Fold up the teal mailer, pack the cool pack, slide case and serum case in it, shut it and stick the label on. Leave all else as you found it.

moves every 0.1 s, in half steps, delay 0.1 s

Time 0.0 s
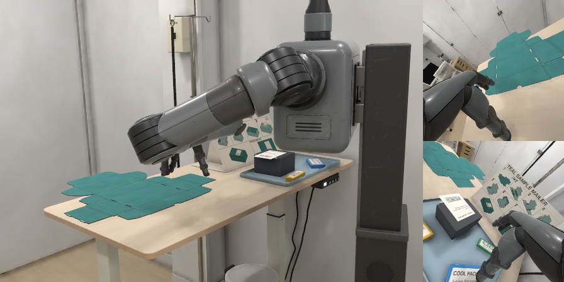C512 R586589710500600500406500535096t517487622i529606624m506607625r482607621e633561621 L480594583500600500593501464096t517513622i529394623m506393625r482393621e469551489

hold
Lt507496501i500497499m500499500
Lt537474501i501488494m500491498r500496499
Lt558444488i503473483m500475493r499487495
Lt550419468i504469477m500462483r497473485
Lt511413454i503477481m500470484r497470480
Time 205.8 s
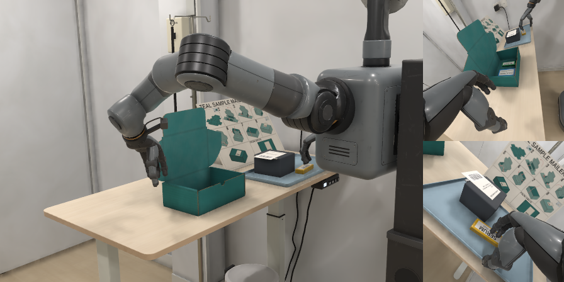C512 R595614690504600497418505557055t516512624i527582625m506583626r484581621e682531633 L462590557517598498492500400070t517497624i528410625m506410625r484410621e497512467

R464486509
hold
R499500502
hold
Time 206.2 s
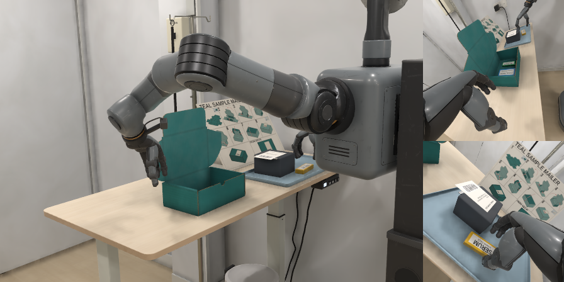C512 R588612692500600500418501557053t516512624i527581625m506582625r484581621e680533634 L461590557518598499492500400070t517497624i528410625m506410625r484410621e497511467

R501504498
R499528502
R496554505500498500500
R496552505
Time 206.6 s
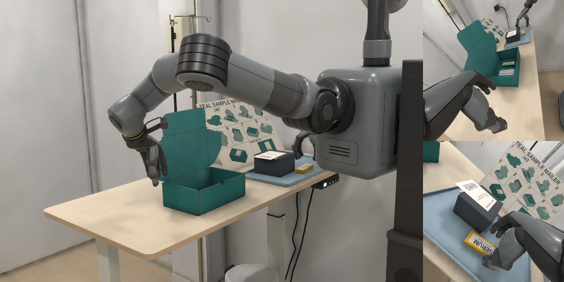C512 R588616692500600500418501557053t516512624i527581625m506582625r484581621e679536636 L462590557517598499492500400070t517497624i528410625m506410625r484410621e497512467

R499534502
R501516498
L501500498
hold
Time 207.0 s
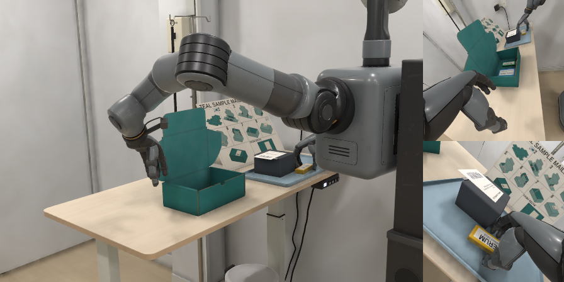C512 R588623692500600500417501556053t516512624i527581625m506582625r484581621e678539636 L462590557517598499492500400070t517497624i528410625m506410625r484410621e497512467

hold
Rt500503500i500497500m500497500r500497500 L500500500
Rt500508500i499492500m500491500r501492500
Rt500512500i499488500m500488500r501488500
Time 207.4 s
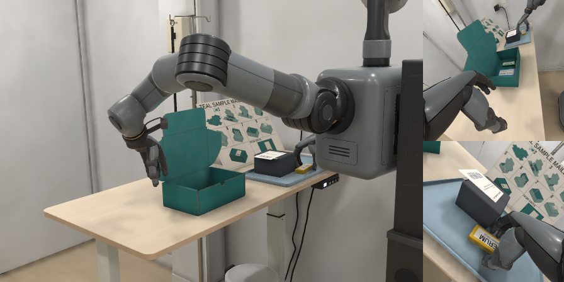C512 R588622692500600500417501556050t516513624i527580625m506580625r484580621e678539636 L462590557518598499492500400070t517497624i528410625m506410625r484410621e497511467

Rt500511500i499488500m500488500r501488500
Rt500509500i500495500m500494500r500495500
Rt501505499m500498499
Rt502521494i499491497m500495497r500497499
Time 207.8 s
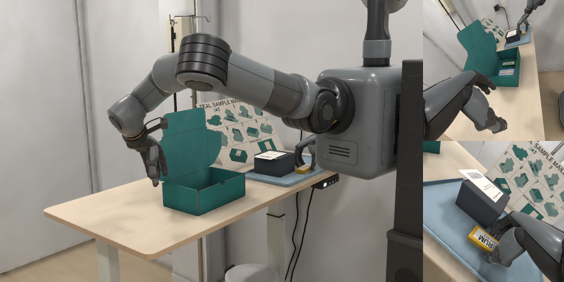C512 R588622692500600500417500556033t516521624i526570625m506570626r485569621e678539636 L462590557518598499492500400070t517497624i528410625m506410625r484410621e497511467

Rt504533488i499483494m500491496r500495499
Rt503534488i499481494m500490496
Rt504536486i498478493m500487496r500495499
Rr500494498
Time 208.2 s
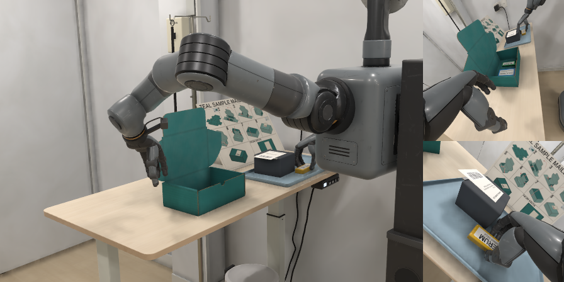C512 R588622692500600500417501556030t517524623i526570624m506570625r485569621e678539636 L462590557517598499492500400070t517497624i528410625m506410625r484410621e497511467

Rt503535487i498479494
Rt503532488i498480494m500488496r500495499
Rt503530490i499482495m500490497r500496499
Rt502527491i499484495
Rt502525492i499485496m500491497
